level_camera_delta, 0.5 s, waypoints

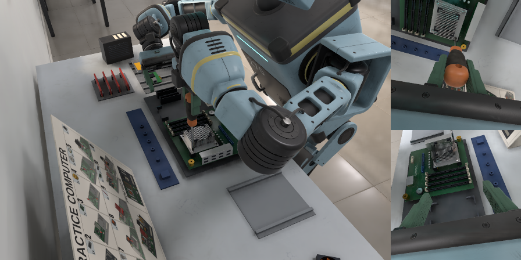R -106 601 904, 33 57 -75, -92 0 -40, 90. L -19 522 682, 0 100 0, 48 0 -88, 31. Base. Camera 732, -1 66 75, 100 2 0

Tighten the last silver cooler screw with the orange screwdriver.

R500500499 L500504499500566500469 B499500500
